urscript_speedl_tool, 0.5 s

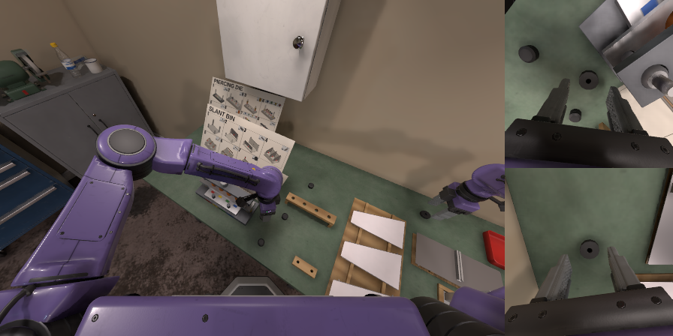R 711 618 278, 0 100 0, -39 0 -92, 54. L 46 618 272, 0 100 0, -13 0 99, 55. Base. Head 0 52. Camera 676, 0 79 62, 100 0 0

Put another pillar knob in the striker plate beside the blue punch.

speedl(in_tool([0.000, 0.001, -0.001, 0.00, 0.00, 0.00]), a=5) # right
rq_move(110) # right
speedl(in_tool([0.000, -0.002, 0.022, 0.00, 0.00, 0.00]), a=5) # left
rq_move(107) # left
set_base([0.000, 0.000, 0.000])
set_head([0.00, 0.00])
